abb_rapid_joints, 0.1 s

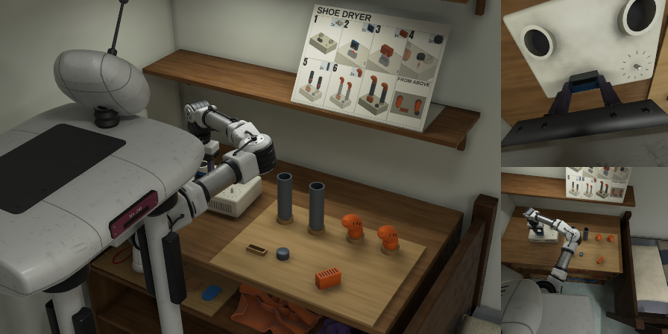R joints 25 99 -94 92 99 -86 64, 755 195 930, 0 -1 -100, 4 -100 0, 49. Torso joints 641. Base. Camera -778 -937 2064, 73 46 -51, 51 -86 -3
MoveAbsJ [24.9,98.6,-93.8,91.6,98.5,-86.4,63.8], vmax, fine, tool0;
g_MoveTo 48.8;
Set_torso [641.1];
Set_base [0.0,0.0,0.0];

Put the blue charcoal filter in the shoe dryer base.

MoveAbsJ [24.9,98.6,-93.8,91.7,98.5,-86.4,63.9], vmax, fine, tool0;
g_MoveTo 65.8;
